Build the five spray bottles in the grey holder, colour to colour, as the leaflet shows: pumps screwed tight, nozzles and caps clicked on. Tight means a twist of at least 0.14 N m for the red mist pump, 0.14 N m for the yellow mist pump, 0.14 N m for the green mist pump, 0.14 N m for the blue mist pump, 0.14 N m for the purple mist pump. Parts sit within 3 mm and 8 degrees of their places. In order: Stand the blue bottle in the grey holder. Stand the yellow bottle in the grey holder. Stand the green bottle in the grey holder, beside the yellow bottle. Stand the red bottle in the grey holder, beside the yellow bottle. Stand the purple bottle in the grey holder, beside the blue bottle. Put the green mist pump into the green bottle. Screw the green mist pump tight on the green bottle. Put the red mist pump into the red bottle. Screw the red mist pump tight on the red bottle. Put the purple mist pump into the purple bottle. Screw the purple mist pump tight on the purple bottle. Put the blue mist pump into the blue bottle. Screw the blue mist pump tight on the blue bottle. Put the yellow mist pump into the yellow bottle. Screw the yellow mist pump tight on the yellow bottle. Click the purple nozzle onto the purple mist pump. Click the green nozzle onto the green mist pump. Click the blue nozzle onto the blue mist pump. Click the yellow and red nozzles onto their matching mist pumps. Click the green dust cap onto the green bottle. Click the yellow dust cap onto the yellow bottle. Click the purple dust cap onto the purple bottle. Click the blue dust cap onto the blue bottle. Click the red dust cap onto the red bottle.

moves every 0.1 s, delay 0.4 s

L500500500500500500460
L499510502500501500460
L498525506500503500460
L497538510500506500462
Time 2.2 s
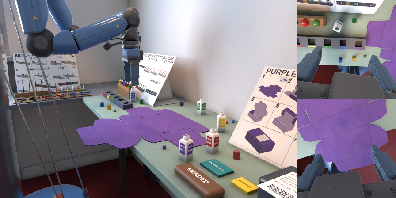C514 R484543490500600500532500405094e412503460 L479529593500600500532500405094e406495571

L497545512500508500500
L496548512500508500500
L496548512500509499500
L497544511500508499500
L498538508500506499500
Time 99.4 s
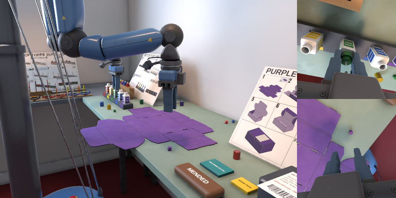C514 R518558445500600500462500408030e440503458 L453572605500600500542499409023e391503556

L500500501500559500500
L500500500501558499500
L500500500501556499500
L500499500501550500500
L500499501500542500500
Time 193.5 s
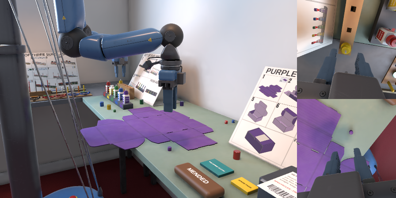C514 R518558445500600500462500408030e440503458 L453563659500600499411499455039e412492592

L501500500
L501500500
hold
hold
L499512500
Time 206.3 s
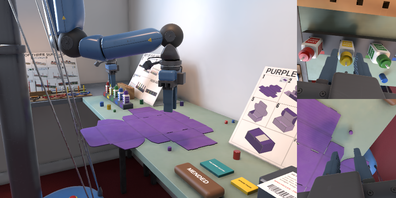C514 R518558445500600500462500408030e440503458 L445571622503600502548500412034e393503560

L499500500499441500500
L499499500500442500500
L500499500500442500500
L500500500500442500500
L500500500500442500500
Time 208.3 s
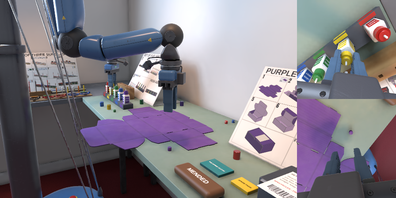C514 R518558445500600500462500408030e440503458 L444571622497600501546500589023e395503561

L501500500500558500500
L501500500500558499500
L501500500500558499500
L501499500500558500500
L501499500500559500500
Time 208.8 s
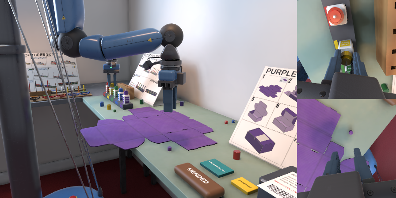C514 R518558445500600500462500408030e440503458 L445571622500600503600500498023e394503560

L501500500500559499500
L501500500500558499500
L500500500500558499500
L500500500500558499500
L500500499501559499500
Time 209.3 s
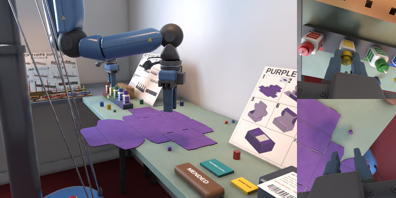C514 R518558445500600500462500408030e440503458 L445571622503600501541500409023e393503560

L500500499501559500500
L500500499500558500500
L500500500500558500500
L500500500500558499500
L500499499500554499500
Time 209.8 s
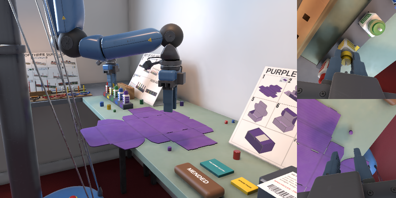C514 R518558445500600500462500408030e440503458 L445572622503600498436500423023e394503561

L500499499500534500500
hold
L500500500
hold
L500500500500500500515
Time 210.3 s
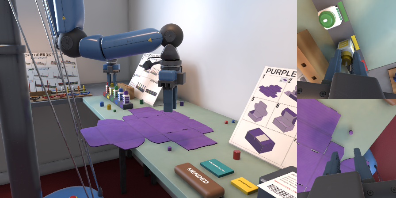C514 R518558445500600500462500408030e440503458 L444572622499600497401500517023e395503562

L500500500500500500511
hold
hold
L500499500500496500500
L500499500500476500500
L500500500500453499500
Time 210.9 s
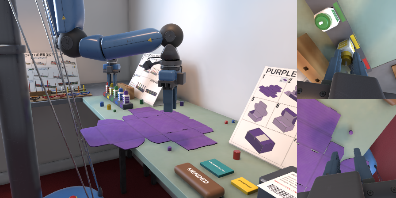C514 R518558445500600500462500408030e440503458 L445572622499600497402500521028e395503562

L500500500500444499500
L500500500499442500500
L501500500499441500500
L501500500500441500500
L500500500500442500500
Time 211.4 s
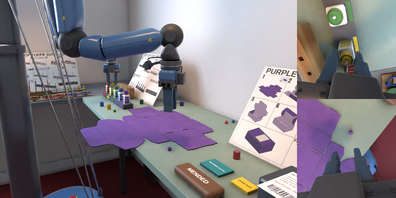C514 R518558445500600500462500408030e440503458 L445572622501600497401500483034e395503562

L500500500500443500500
L500499501500442500500
L500499501500442500500
L500500500499442500500
L499500500499442500500
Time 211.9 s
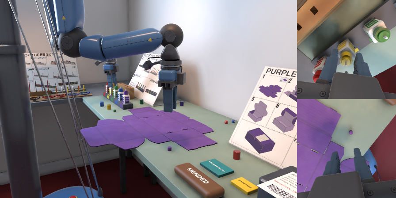C514 R518558445500600500462500408030e440503458 L445572622504600499472500404034e394503560

L499500500500442500500
L499500500500442500500
L499500500500441500500
L499500500500441500500
L500500500500442500500
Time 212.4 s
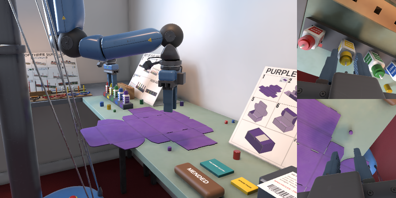C514 R518558445500600500462500408030e440503458 L445572623503600502574500433034e393503560

L500499500500442500500
L500499500500442500500
L500500500500442500500
L500500499500442500500
L500500499500446499466
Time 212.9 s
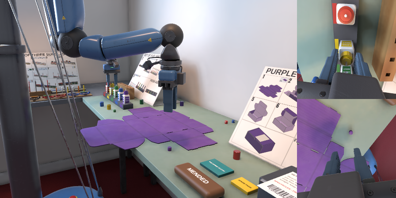C514 R518558445500600500462500408030e440503458 L444572622499600503592500538034e394503560

L500500500500466499500
hold
hold
hold
hold
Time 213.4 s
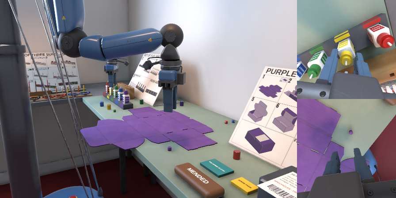C514 R518558445500600500462500408030e440503458 L444572622497600500508500600034e395503562

L499499500500504500500
L499499500500525500500
L500500500500547500500
L500500500500556500500
L500500500500558500500
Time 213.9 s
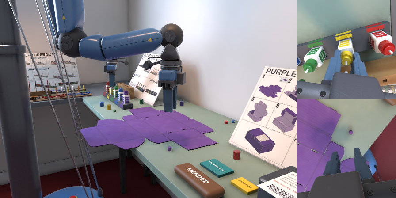C514 R518558445500600500462500408030e440503458 L444572622497600500499500600023e395503562

L500500501500558500500
L501500501501558500500
L501500501501558500500
L501500501501558500500
L501500501500559500500
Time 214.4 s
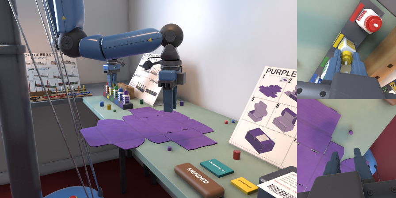C514 R518558445500600500462500408030e440503458 L444572622498600502572500569023e394503561

L501500500500559500500
L501500500501558499500
L501499500500558499500
L501499500500558500500
L501500500501558499500
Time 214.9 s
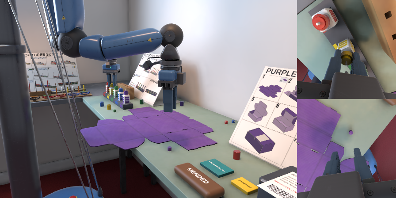C514 R518558445500600500462500408030e440503458 L445572622501600503594500465023e393503560

L500500500500558499500
L500500500500558500500
L501500500500558500500
L501500499500558499500
L500500499500558499500
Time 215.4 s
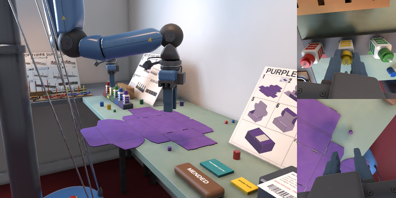C514 R518558445500600500462500408030e440503458 L445572622503600500509500400023e394503560

L500500499500558499500
L500500499500559499500
L500500499500555499500
L500500500500533500500
L500500500500511500500
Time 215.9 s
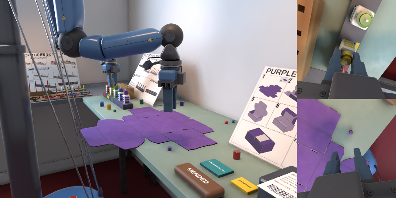C514 R518558445500600500462500408030e440503458 L445572622501600497414500449023e395503562

hold
hold
L500499500500500500514
L500499499500500500511
hold
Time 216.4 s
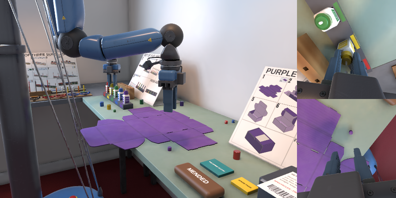C514 R518558445500600500462500408030e440503458 L445572622499600497402500521023e395503562

L500500500
hold
hold
L500500500499496499500
L500500500500475499500
L500500500500453500500
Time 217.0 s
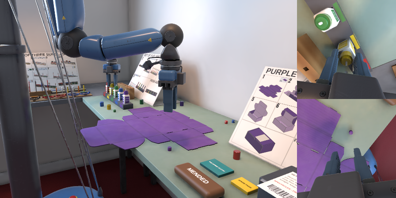C514 R518558445500600500462500408030e440503458 L445572622499600497402500521034e395503562

L500499500500444500500
L500499500500442500500
L500500500499442500500
L501500500499442500500
L501500500500442500500
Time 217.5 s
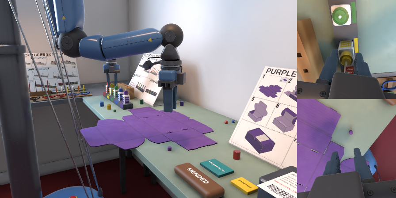C514 R518558445500600500462500408030e440503458 L445572622501600497404500473034e395503562

L500500501500442500500
L500500501500441500500
L500500500500442500500
L499500500500442500500
L499499500499442500500
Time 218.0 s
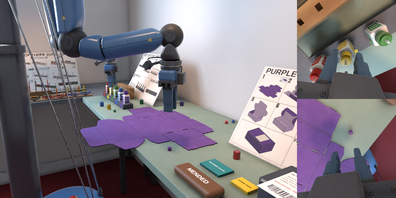C514 R518558445500600500462500408030e440503458 L445572622504600499483500402034e394503560

L500499500499442500500
L500500501500442500500
L499500500500442500500
L499500500500442500500
L499500500500441500500
